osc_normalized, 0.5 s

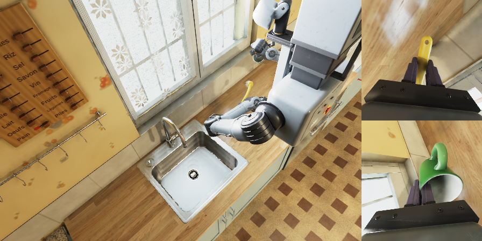R 507 -412 323, 42 -55 -72, -77 21 -61, 9. L 374 -116 129, 75 -4 -66, 58 52 63, 24. Base. Camera -219 727 1325, 53 -32 -78, -66 -74 -15

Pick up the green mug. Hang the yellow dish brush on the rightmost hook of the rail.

[-0.054, 0.292, 0.088, -0.364, 0.002, 0.432, 0.99, 0.386, 0.149, 0.225, 0.331, -0.258, -0.367, 0.99, 0.000, 0.000, 0.000]
